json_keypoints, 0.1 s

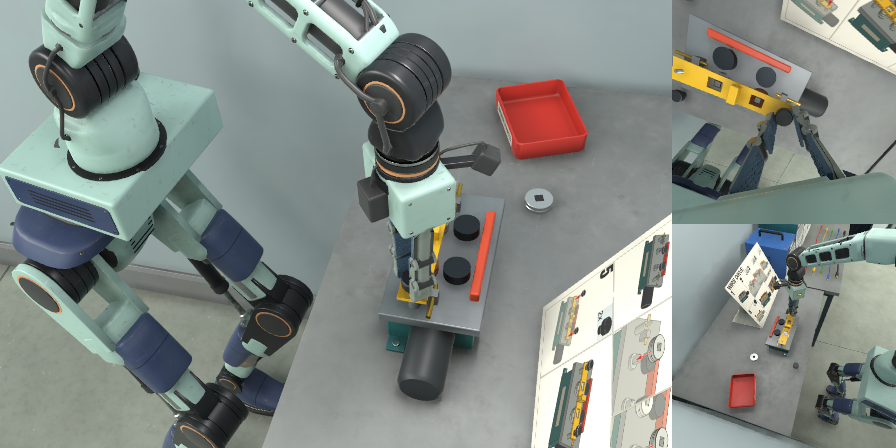R 539 -85 133, 0 0 -100, 75 -66 0, 28. Camera 772 -605 862, -36 57 -74, 89 44 -10
{"arm": {"points": [538.8, -85.5, 253.1, 520.9, -69.6, 133.1, 557.3, -101.2, 133.2]}}

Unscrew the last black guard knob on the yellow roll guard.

{"arm": {"points": [538.9, -84.6, 253.6, 529.3, -81.9, 133.6, 548.9, -87.0, 133.6]}}
